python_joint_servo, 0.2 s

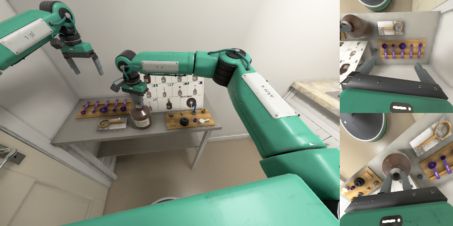R joints 99 7 -95 80 -80 88 -78, 601 68 162, 0 0 -100, 50 86 0, 27. L joints 105 33 -87 65 -83 105 -162, 720 278 293, 0 0 -100, 26 97 0, 110. Torso joints 636. Camera 136 -13 548, 68 -12 -72, -18 -98 0
right.servo_j([1.736, 0.124, -1.651, 1.395, -1.400, 1.541, -1.354])
right.gripper.move(0.027)
left.servo_j([1.828, 0.584, -1.517, 1.136, -1.455, 1.833, -2.830])
left.gripper.move(0.110)
torso.move(0.636)

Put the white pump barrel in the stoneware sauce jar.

right.servo_j([1.735, 0.128, -1.649, 1.398, -1.401, 1.537, -1.353])
right.gripper.move(0.042)
